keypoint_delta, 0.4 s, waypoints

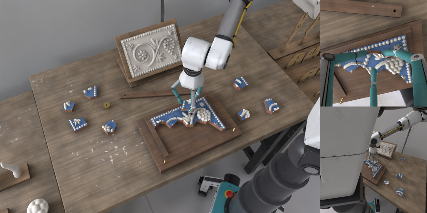R 111 908 605, 0 100 0, 94 0 -35, 39, tips 0 -25 199, 24 14 199, -22 13 199. Base. Camera 997, 0 84 55, 100 0 0

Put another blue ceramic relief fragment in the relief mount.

R457501393510501470487501527t500516496i479487492m521489493 B500500500
